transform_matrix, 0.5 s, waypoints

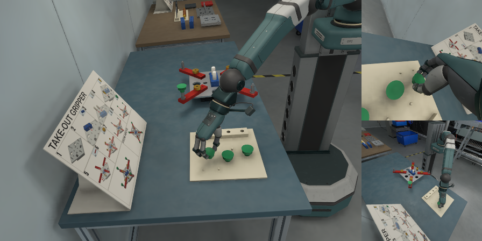R 572 -574 53, 0 0 -100, 65 -76 0, 27, tips 15 26 124, 24 67 125, 7 68 125. Base. Camera 1185 -547 642, -79 -14 -59, -9 99 -11
matrix: 0.760 0.650 0.002 0.572 0.650 -0.760 -0.001 -0.574 0.001 0.002 -1.000 0.053; gripper: 0.027; thumb: 0.015 0.026 0.124; index: 0.024 0.067 0.125; middle: 0.007 0.068 0.125
base: 0.000 0.000 0.000

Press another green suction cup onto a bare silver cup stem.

matrix: 0.789 0.614 0.004 0.488 0.614 -0.789 -0.003 -0.528 0.001 0.005 -1.000 0.101; gripper: 0.010; thumb: 0.016 0.042 0.120; index: 0.022 0.058 0.123; middle: 0.006 0.061 0.123
